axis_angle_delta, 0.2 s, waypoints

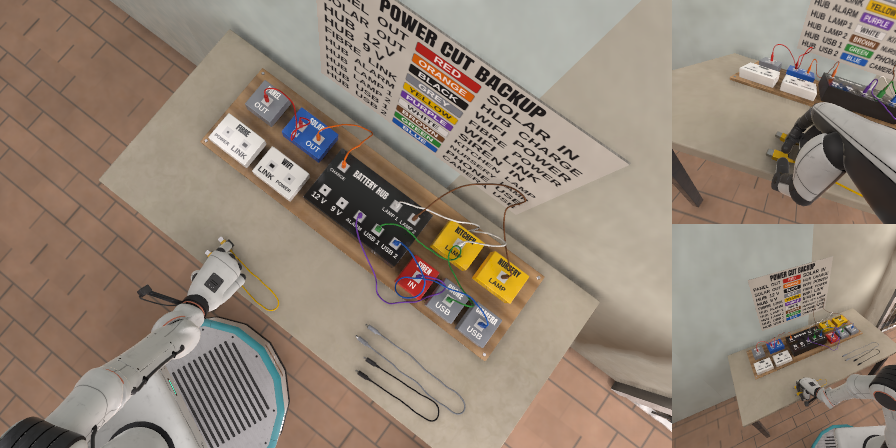R 416 345 2, -3 35 -94, 96 29 8, 2, tips 25 50 154, 26 81 156, 9 64 90, -14 61 80, -31 59 73. Base. Camera 651 96 1277, 7 13 -99, 86 -51 0

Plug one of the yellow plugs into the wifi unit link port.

position: 0.0 0.0 0.0; rotation: -0.07 0.99 0.08 0.1; gripper: 0.0; thumb: 0.1 0.4 -0.1; index: 0.0 -0.3 -0.1; middle: 0.0 0.0 0.1; ring: 0.0 0.0 0.0; little: 0.1 0.0 0.1
base: 0.0 0.0 0.0
